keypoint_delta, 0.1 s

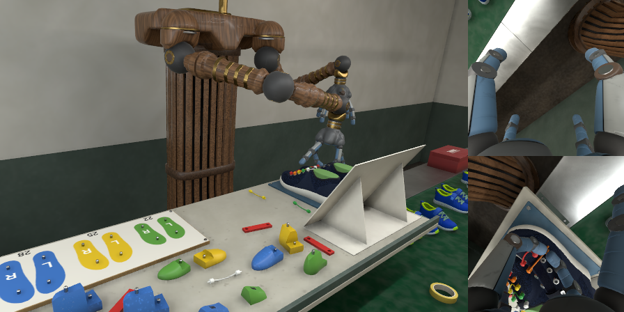R 417 491 1420, -17 98 -11, 58 1 -81, 4, tips 0 -11 164, 146 0 158, 1 13 165, -146 0 157. L 560 337 1800, 0 100 0, -79 0 -62, 195, tips 0 110 179, 110 0 179, 0 -110 179, -110 0 179. Base. Camera 557, 1 31 95, 100 -4 0

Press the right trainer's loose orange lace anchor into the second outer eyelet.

R500501500502499496497499503t500503495i493500505m499493493r506500505 L500500500 B500500500
